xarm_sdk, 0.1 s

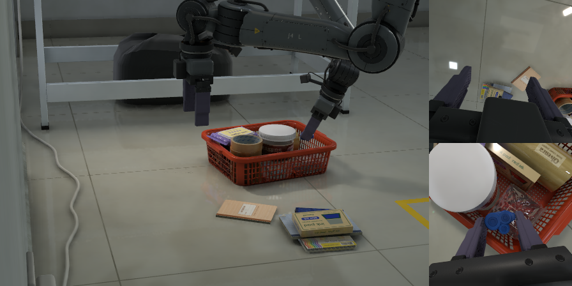R -46 -407 125, 35 -23 -91, -56 -83 0, 49. L 392 -7 334, 0 0 -100, 0 -100 0, 94. Base. Camera 748 1400 783, -26 -91 -34, -96 27 2
right.set_servo_cartesian([-46.4, -407.4, 125.0, -180.0, -24.7, -34.0])
right.set_gripper_position(441)
left.set_servo_cartesian([391.7, -6.5, 333.9, -180.0, 0.0, 0.0])
left.set_gripper_position(850)
base.move(0.0, 0.0, 0.0)

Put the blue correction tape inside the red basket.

right.set_servo_cartesian([-50.7, -427.9, 124.5, -180.0, -24.7, -24.5])
right.set_gripper_position(366)
left.set_servo_cartesian([391.8, -6.8, 334.0, -180.0, 0.0, 0.0])
